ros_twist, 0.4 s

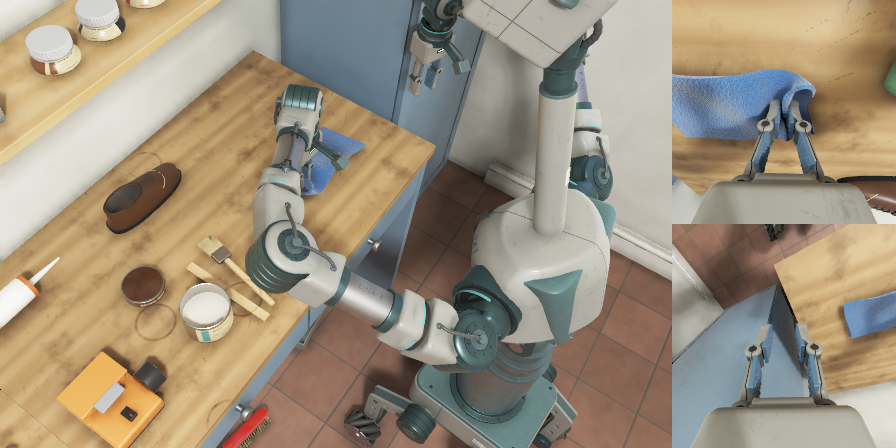R 459 -186 140, 0 0 -100, 30 95 0, 30. L 548 105 21, 0 -1 -100, -4 100 -1, 8. Camera 23 733 1052, 32 -47 -82, -78 -62 5

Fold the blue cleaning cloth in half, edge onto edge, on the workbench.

right_twist: {linear: {x: 0.001, y: 0.000, z: 0.000}, angular: {x: 0.00, y: 0.00, z: 0.00}}
right_gripper: {position: 0.030}
left_twist: {linear: {x: 0.002, y: -0.030, z: 0.085}, angular: {x: 0.16, y: -0.01, z: 0.00}}
left_gripper: {position: 0.006}
